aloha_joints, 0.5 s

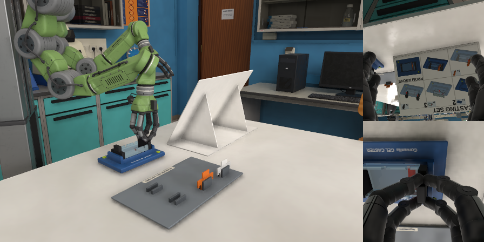R joints 28 -28 51 88 116 148 58, 347 -361 969, -6 -4 -100, 85 52 -7, 0, tips 20 -6 145, 18 7 145, -18 6 145, -18 -10 146. L joints -10 -14 54 92 152 141 -11, 484 18 1130, 24 -48 -85, 93 35 7, 126, tips 18 74 147, 18 -74 147, -18 -74 147, -18 74 147. Torso joints 848. Base. Camera 179 -1302 1297, 30 91 -28, 95 -31 0
[-0.172, -0.237, 0.938, 1.606, 2.661, 2.459, -0.190, 1.00, 0.018, 0.074, 0.147, 0.018, -0.074, 0.147, -0.018, -0.074, 0.147, -0.018, 0.074, 0.147, 0.496, -0.486, 0.891, 1.532, 2.017, 2.585, 1.018, 0.00, 0.020, -0.006, 0.145, 0.018, 0.007, 0.145, -0.018, 0.006, 0.145, -0.018, -0.010, 0.146, 0.848, 0.000, 0.000, 0.000]

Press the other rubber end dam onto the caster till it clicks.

[-0.172, -0.236, 0.937, 1.605, 2.661, 2.459, -0.190, 1.00, 0.018, 0.074, 0.147, 0.018, -0.074, 0.147, -0.018, -0.074, 0.147, -0.018, 0.074, 0.147, 0.495, -0.471, 0.854, 1.541, 2.043, 2.553, 1.044, 0.00, 0.019, 0.016, 0.132, 0.018, -0.024, 0.124, -0.018, -0.025, 0.124, -0.018, 0.022, 0.125, 0.847, 0.000, 0.000, 0.000]
